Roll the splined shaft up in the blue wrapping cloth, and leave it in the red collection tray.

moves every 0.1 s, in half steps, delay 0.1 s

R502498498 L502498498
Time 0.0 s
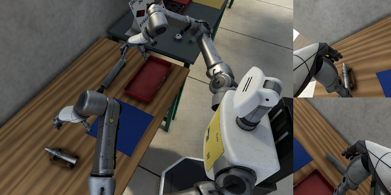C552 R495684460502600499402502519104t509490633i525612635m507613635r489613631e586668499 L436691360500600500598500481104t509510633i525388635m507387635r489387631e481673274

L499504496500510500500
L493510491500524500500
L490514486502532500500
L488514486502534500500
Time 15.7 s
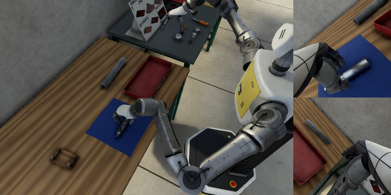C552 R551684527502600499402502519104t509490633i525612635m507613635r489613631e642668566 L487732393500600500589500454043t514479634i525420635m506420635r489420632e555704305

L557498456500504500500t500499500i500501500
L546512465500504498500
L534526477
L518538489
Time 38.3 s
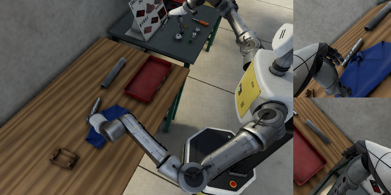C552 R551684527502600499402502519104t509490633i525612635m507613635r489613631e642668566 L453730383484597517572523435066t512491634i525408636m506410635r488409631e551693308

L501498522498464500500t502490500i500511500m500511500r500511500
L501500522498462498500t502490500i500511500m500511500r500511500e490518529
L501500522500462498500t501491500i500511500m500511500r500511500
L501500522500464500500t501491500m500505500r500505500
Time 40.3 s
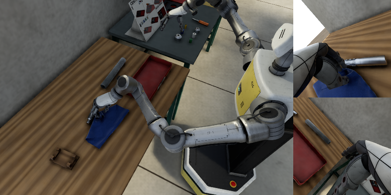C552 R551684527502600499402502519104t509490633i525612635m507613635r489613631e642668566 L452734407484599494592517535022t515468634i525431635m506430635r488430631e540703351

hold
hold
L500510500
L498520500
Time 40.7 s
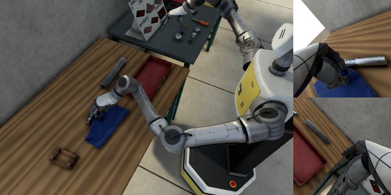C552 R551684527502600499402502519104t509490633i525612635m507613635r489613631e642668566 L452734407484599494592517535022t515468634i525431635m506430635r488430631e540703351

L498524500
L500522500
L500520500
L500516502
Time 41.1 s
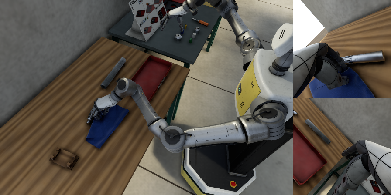C552 R551684527502600499402502519104t509490633i525612635m507613635r489613631e642668566 L451740408484599494592517535022t515468634i525431635m506430635r488430631e541705352

L502508500
hold
hold
hold
hold
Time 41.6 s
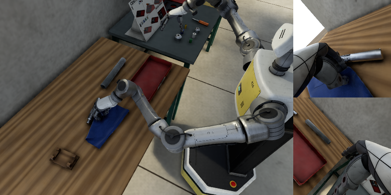C552 R551684527502600499402502519104t509490633i525612635m507613635r489613631e642668566 L451741408484599494592517535021t516468634i525431635m506430635r488430631e541706352

Lt500497500i500501500m500501500r500502500
L502500498t501494500i500504500m500504500r500505500
hold
Lt501494500i500504500m500505500r500505500
L501500496t501495500i500504500m500505500r500505500
Lt501495500i500504500m500505500r500505500
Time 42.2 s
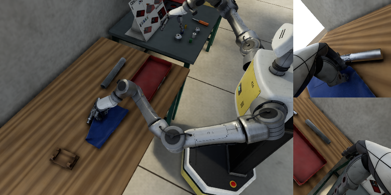C552 R551684527502600499402502519104t509490633i525612635m507613635r489613631e642668566 L451741408484599494592517535007t517460635i525436635m506437635r488437631e542706352

Lt501495500i500505500m500505500r500505500
L502498498t501495500i500505500m500505500r500505500
Lt501495500i500505500m500505500r500505500
Lt501495500i500505500m500505500r500505500
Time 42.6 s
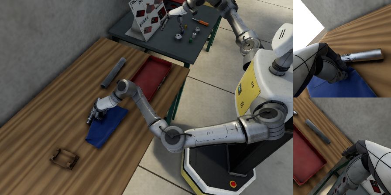C552 R551684527502600499402502519104t509490633i525612635m507613635r489613631e642668566 L451741408484599494592517535000t517456635i525441636m506441636r488442632e542706352

Lt501493500i500506500m500506500r500506500
Lt501494499i500507499m500507499
Li499505498m500504498
Lt502485495i498508497m500507496
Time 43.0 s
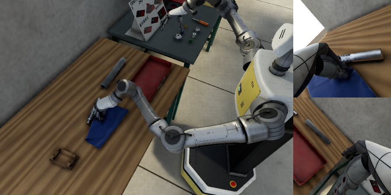C552 R551684527502600499402502519104t509490633i525612635m507613635r489613631e642668566 L451741408484599494592517535000t517457636i526444636m507443638r488448632e541706352

Lt503477493i497511496m499508496
L505494495t503472490i497512495m499509495e496492499
L511486492t503472490m499509496
L516480488t503473490
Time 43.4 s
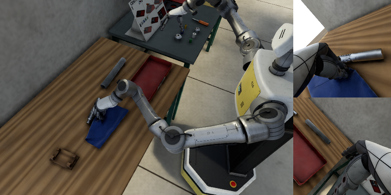C552 R551684527502600499402502519104t509490633i525612635m507613635r489613631e642668566 L452740407484599494592517535000t517456636i526445636m507443637r488448632e541705351

L521478485t503473490
L525480480t503473490
L532486479t503473490
L532492477t503473490
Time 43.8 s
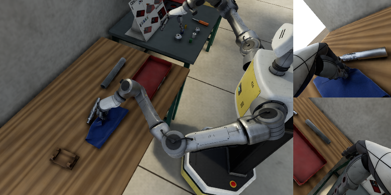C552 R551684527502600499402502519104t509490633i525612635m507613635r489613631e642668566 L458736404483598494592517535000t517456636i526445636m507443637r488448632e542706344

L532494477t503473490
L532494475t503473490
L530492476t503473490
L523496481t503473490
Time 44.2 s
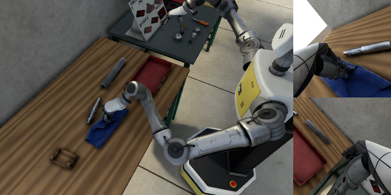C552 R551684527502600499402502519104t509490633i525612635m507613635r489613631e642668566 L464735399484598494592517535000t517456636i526445636m507443637r488448632e544708337

L511498492t503473490
L503498496t503473490
Lt503473490
Lt503473490
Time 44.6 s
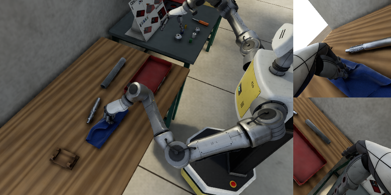C552 R551684527502600499402502519104t509490633i525612635m507613635r489613631e642668566 L465735398484599494592517535000t517456636i526445636m507443637r488448632e544709336

Lt503473490
L502498498500498500500t503474490
Lt503474490
Lt503474490
Lt503473490i496512495
Lt503473490
Lt503473490
Lt503473490
Lt503473490
Lt503473490
Lt503473490
Lt503473490
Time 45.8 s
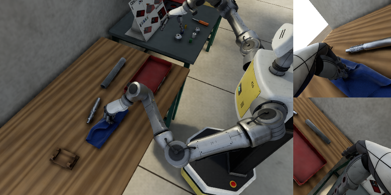C552 R551684527502600499402502519104t509490633i525612635m507613635r489613631e642668566 L465735398484599494592517536000t517457636i525445636m507444637r488448632e544709337

Lt503473490
Lt503473490
Lt503473490
Lt503473490
Lt503473490
Lt503473490
Lt503473490
Lt503473490
Lt503473490
L511496492t503473490e499494492
L527494484t503473490
L540494476t503473490
L547496471t503473490
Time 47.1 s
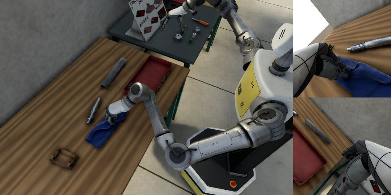C552 R551684527502600499402502519104t509490633i525612635m507613635r489613631e642668566 L472734394484598494592517536000t517457636i525445636m507444637r488448632e546709332

L545494468t503473490
L545494468t503473490
L547496471t503473490
L549498469t503473490e516504464
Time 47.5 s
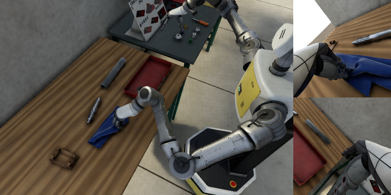C552 R551684527502600499402502519104t509490633i525612635m507613635r489613631e642668566 L480734389483598494592518536000t517457636i525445636m507444637r488448632e549712323

L550498467t503473490
L550500467t503473490
L550502467t503473490
L549504469t503473490
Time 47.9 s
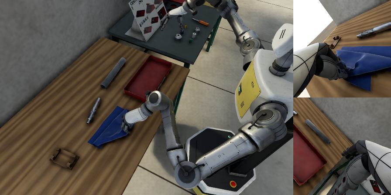C552 R551684527502600499402502519104t509490633i525612635m507613635r489613631e642668566 L491734382483598494592518536000t517457636i525445636m507444637r488448632e554714315

L549506471t503473490
L549506471t503473490
L549506471t503473490e523504467
L549508469t503473490
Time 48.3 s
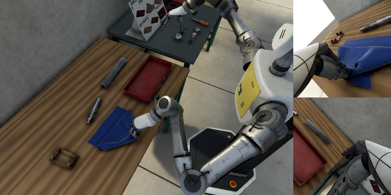C552 R551684527502600499402502519104t509490633i525612635m507613635r489613631e642668566 L503735375483598494592518536000t517457636i525445636m507444637r488448632e560716307

L545512470t503473490
L536516473t503473490
L534518477t503473490
L534518479t503473490
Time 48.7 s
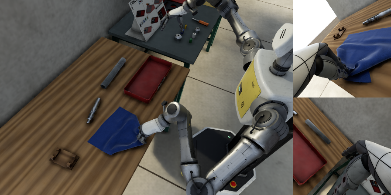C552 R551684527502600499402502519104t509490633i525612635m507613635r489613631e642668566 L510739370484598494592517536000t517457636i525445636m507444637r488448632e566718301

L524514486t503473490
L511506494t503473490
Lt503473490
Lt503473490
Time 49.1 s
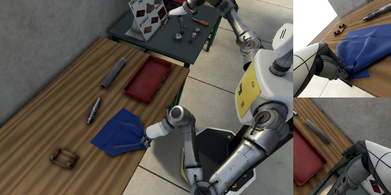C552 R551684527502600499402502519104t509490633i525612635m507613635r489613631e642668566 L513741369484599494592517536000t517457636i525445636m507444637r488448632e568719299

L502498498t503473490
Lt503473490
Lt503473490
Lt503473490
Lt503473490
Lt503473490
Lt503477492i498510496m499506496r500498500
L502496498t500492497i500496501m500497498r500491500
Lt498510498i500486500m500484500r500478502
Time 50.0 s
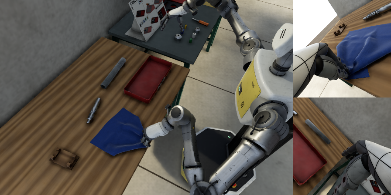C552 R551684527502600499402502519104t509490633i525612635m507613635r489613631e642668566 L513740368484599494592517536000t517457636i526445636m506444636r488447631e568719299

Lt498514498m500486499r500484500
Lt497519498i499482498m500486500r500491499
Lt498511499i499490499r500495499
L500488498t499504500i500495500m500497500
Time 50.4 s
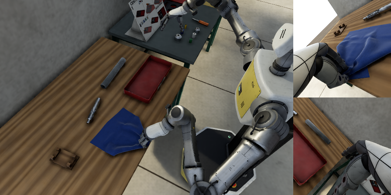C552 R551684527502600499402502519104t509490633i525612635m507613635r489613631e642668566 L513740368484599494592517536030t515473634i525426635m507427635r488429631e568719299

L498470498e488484502
L494458501500504500500e481474503
L485456508500508498500e479472505
L476466512501514496500
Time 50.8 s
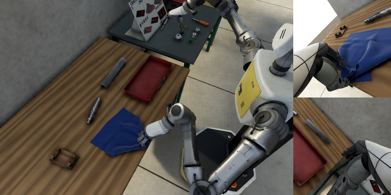C552 R551684527502600499402502519104t509490633i525612635m507613635r489613631e642668566 L512734369484599494593517534031t515473634i525426636m507426635r488426632e565715299

L465482519501524496500
L456492522501532496500
L452498523501534496500
L452502523501534494500
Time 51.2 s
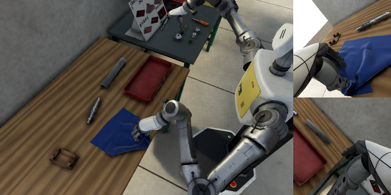C552 R551684527502600499402502519104t509490633i525612635m507613635r489613631e642668566 L503730374487599496598513515030t515473634i525426636m507426635r488426632e562710299

L452502523501534494500
L452502523501532496500
L452500523501532496500
L452498523501534496500e485478508
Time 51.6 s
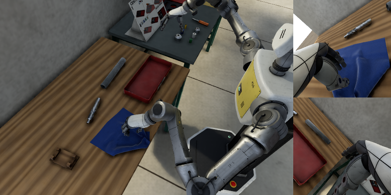C552 R551684527502600499402502519104t509490633i525612635m507613635r489613631e642668566 L493731379492600498599508491030t515473634i525426636m507426635r488426632e559707301

L452498523501534496500
L452500523501534494500
L452502525501534494500
L454502523501532496500
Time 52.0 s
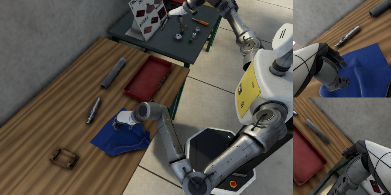C552 R551684527502600499402502519104t509490633i525612635m507613635r489613631e642668566 L482732385497600499594502465030t515473634i525426636m507426635r488426632e555702305

L456502524503532496500
L460504520503528496500
L469512516500518498500
L480514509500508500500
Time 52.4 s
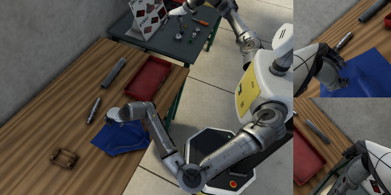C552 R551684527502600499402502519104t509490633i525612635m507613635r489613631e642668566 L472733390501600499584499446030t515473634i525426636m507426635r488426632e550699311

hold
hold
hold
hold
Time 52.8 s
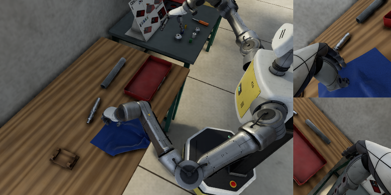C552 R551684527502600499402502519104t509490633i525612635m507613635r489613631e642668566 L471734391501600499583499444030t515473634i525426636m507426635r488426632e550700312

L500514500
L500528500502500502500
L500532500
L500530498
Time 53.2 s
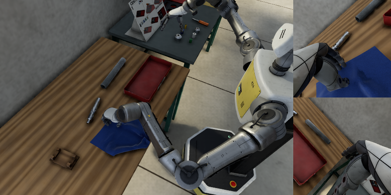C552 R551684527502600499402502519104t509490633i525612635m507613635r489613631e642668566 L470739392500600500583500444030t515473634i525426636m507426635r488426632e551703313

L500526498502500502500
L500518500
L502512498
L502512498t500499500
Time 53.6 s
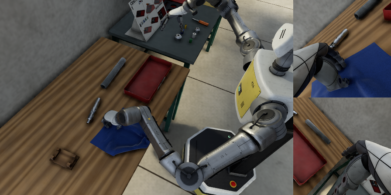C552 R551684527502600499402502519104t509490633i525612635m507613635r489613631e642668566 L470742392499600501583501444031t515473634i525426636m507426635r488426632e551705313

hold
hold
L504512499t500499500
L515510492500498500500i499500500
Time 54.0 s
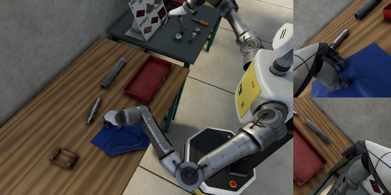C552 R551684527502600499402502519104t509490633i525612635m507613635r489613631e642668566 L470742391499600500583501444030t515472634i525426636m507426635r488426632e551705313

L529508484500496500500t500499500
L540508476
L547508473500496498500
L549508473500496498500
